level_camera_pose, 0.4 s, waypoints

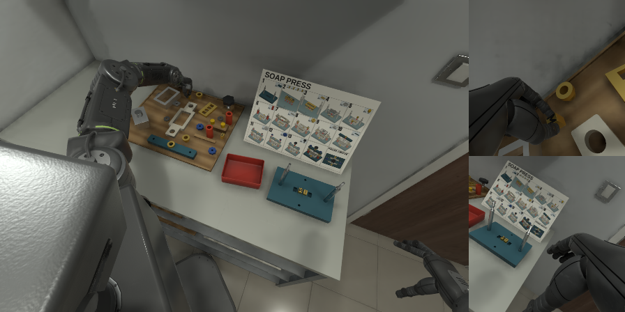R 375 503 54, -21 96 19, 31 -12 94, 81, tips 13 -10 103, 18 89 104, 3 90 105, -11 90 102, -24 88 86. L -192 708 812, -1 100 -1, -34 -1 -94, 2, tips 12 -28 104, 15 -48 106, 6 -37 54, -8 -33 49, -18 -34 45. Base. Camera 753, 3 83 55, 100 -4 0
R594626263479596519531488594081t500500500i500500500m500500500r500500500l500500500 L452677453499600499466499406002t500500500i500500500m500500500r500500500l500500500 B500500500

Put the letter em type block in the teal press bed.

L462668419500600500444500417000t503485495i500514494m500499499r499498499l500499498
